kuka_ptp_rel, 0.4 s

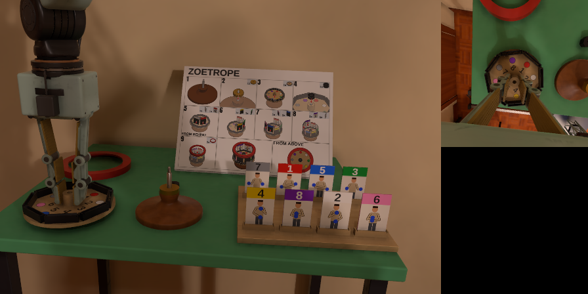R joints -52 63 72 0 45 52, 623 763 46, 0 0 -100, 0 -100 0, 26. Torso joints 163. Camera -74 413 377, 95 6 -30, 7 -100 3

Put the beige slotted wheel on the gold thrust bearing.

PTP_REL {A1 0.52, A2 -3.69, A3 2.01, A4 0.01, A5 1.67, A6 -0.53}
GRIP(17.7)
